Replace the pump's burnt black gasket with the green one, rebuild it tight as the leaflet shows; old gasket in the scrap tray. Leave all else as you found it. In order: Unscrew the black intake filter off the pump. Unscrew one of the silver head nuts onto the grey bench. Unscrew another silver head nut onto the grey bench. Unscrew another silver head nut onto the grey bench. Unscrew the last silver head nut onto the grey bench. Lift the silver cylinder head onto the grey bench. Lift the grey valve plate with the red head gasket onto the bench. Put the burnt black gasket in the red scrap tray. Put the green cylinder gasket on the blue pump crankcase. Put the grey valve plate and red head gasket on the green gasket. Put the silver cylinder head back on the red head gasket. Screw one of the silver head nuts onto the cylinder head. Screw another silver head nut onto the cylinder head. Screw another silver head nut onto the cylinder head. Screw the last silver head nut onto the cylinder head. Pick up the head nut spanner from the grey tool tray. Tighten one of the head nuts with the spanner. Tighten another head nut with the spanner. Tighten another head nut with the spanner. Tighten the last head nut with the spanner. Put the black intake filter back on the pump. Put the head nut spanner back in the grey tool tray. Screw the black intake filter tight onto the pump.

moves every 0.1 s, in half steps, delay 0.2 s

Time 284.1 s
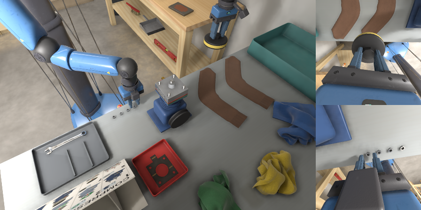C555 R472677373499600500414499448027e395612392 L567624429500600500407500463036e494577461

R499518498
R499510498
hold
hold
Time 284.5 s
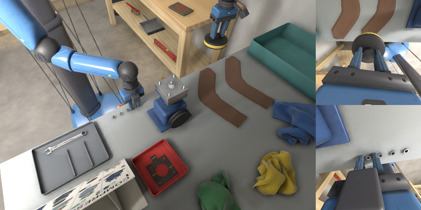C555 R472682373499600500414499448027e395612392 L567624429500600500407500463036e494577461

R498498501499500498474
hold
R500500500
hold
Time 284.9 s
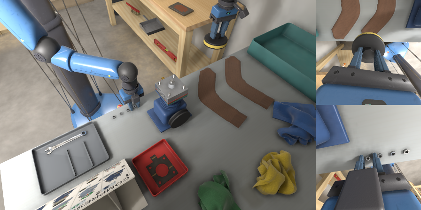C555 R472682373500600500414500448018e395612392 L567624429500600500407500463036e494577461

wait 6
R501500502
R503502501
hold
hold
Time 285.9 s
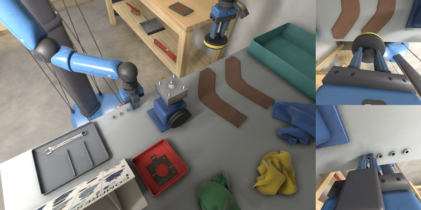C555 R472682373500600499414500448012e395612392 L567624429500600500407500463036e494577461

R503474498502478499500
R511448498502454499500
R517438496501432502500
R520436494499416503500
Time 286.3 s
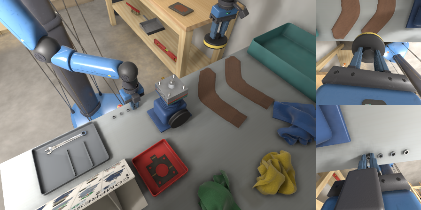C555 R473678373501600500421501438012e395612392 L567624429500600500407500463036e494577461

R523436495500410500500
R523438495500408500500
R523436495500408500500
R523438495500408500500
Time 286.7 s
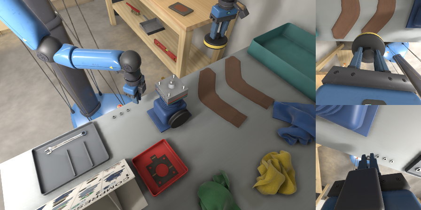C555 R477664372500600500474500403012e401610391 L567624429500600500407500463036e494577461

R523438495500408500500
R522438493500408500500
R523436495500408500500
R523436495497408499500
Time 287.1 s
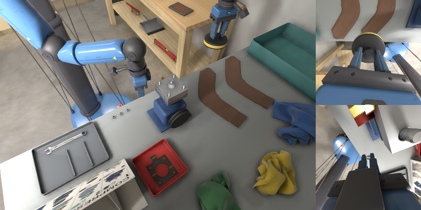C555 R483650370500600500543500410012e407607389 L567624429500600500407500463036e494577461

R523438495496408493500
R524440494494410487500
R531440492490410485500
R533446493488408489500
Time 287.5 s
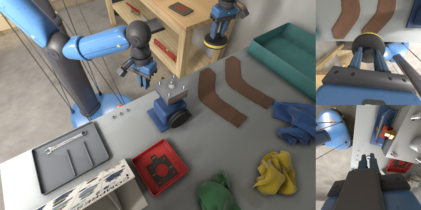C555 R488636369504600499592496460012e413604388 L567624429500600500407500463036e494577461

R541462490492408498500
R547478488493412507500
R541494490497430514500
R529506493500452514500
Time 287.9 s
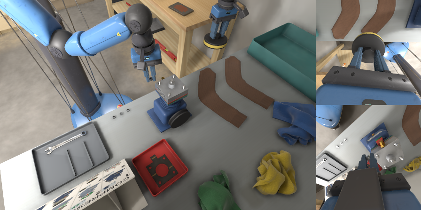C555 R496626367510599498595491529012e421599385 L566624429500600500407500463036e494577461

R514506496501474509500
hold
hold
hold
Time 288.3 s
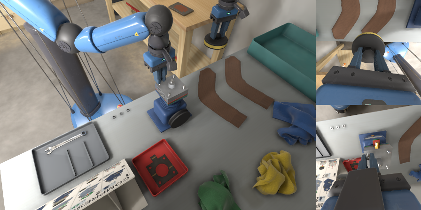C555 R502627365501600500582499557012e427594384 L567624429500600500407500463036e494577461

hold
R501504502
R499508503501500502500
R498510501501500504500
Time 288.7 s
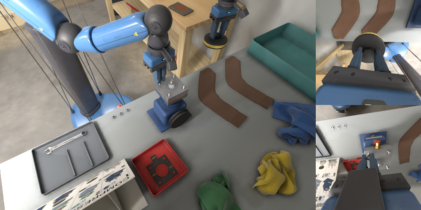C555 R502627365502600499582499557012e427594384 L566624429500600500407500463036e494577461

R498510501
R498510501
R497508499
R497506499
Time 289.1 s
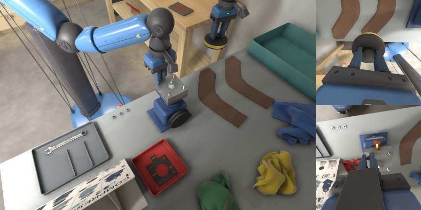C555 R502629366500600500582500557012e427594384 L567624429500600500407500463036e494577461

hold
hold
R497502499501548502500
R497504499501596502500
R497504499500610500500
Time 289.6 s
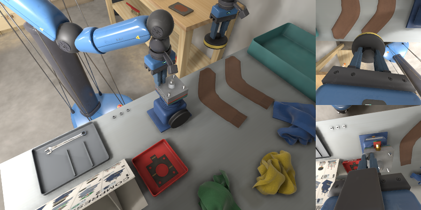C555 R502630366500600500585500553012e427594384 L567624429500600500407500463036e494577461

R497504499500612500500
R497504499500612500500
R497504499501612502500
R497504499501614502500
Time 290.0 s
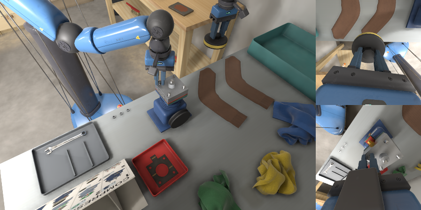C555 R502630366500600500596500472012e427594384 L567624429500600500407500463036e494577461

R497504499500614500500
R497504499500612500500
R497504499501612502500
R497504499501614502500
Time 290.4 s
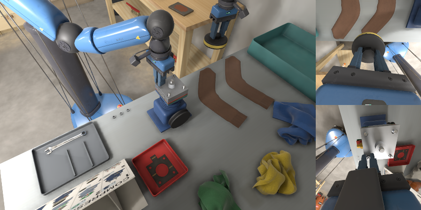C555 R502630366500600500541500409012e427594384 L567624429500600500407500463036e494577461

R497504499500614500500
R497504499500612500500
R497504499501612502500
R497504499501612502500
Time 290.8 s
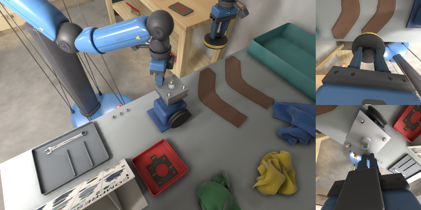C555 R502630366500600500458500409012e427594384 L567624429500600500407500463036e494577461

R497504499500612500500
R497504499500614500500
R497504499500614500500
R497504499500612500500
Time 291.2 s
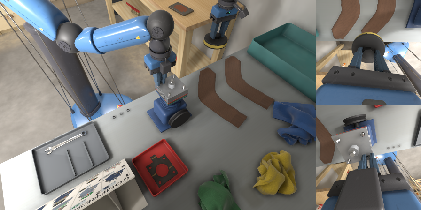C555 R502630366500600500404500472012e427594384 L567624429500600500407500463036e494577461

R497504499500612500500
R497504499500612500500
R497504499501606502500
R497504499501566502500
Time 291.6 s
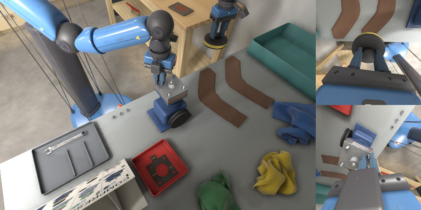C555 R502630366500600500416500555012e427594384 L567624429500600500407500463036e494577461

hold
R497502499500504500500
hold
R497504499500500500511
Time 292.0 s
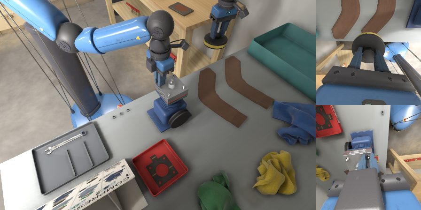C555 R502630366500600500444500583012e427594384 L567624429500600500407500463036e494577461

hold
hold
hold
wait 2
R498498501500492500500
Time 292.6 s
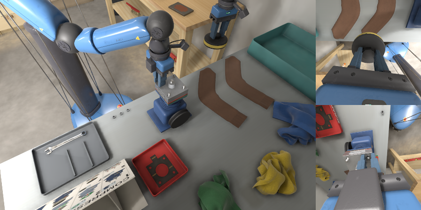C555 R502631366500600500444500583023e427594384 L567624429500600500407500463036e494577461

R498498501500452500500
R498498501500406500500
R500498500500388500500
R500498500500384500500
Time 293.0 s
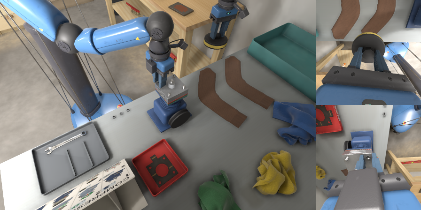C555 R501631366500600500424500565023e427594384 L567624429500600500407500463036e494577461

R500500500500384500500
R500500500500384500500
R498498501500382500500
R498498501500384500500
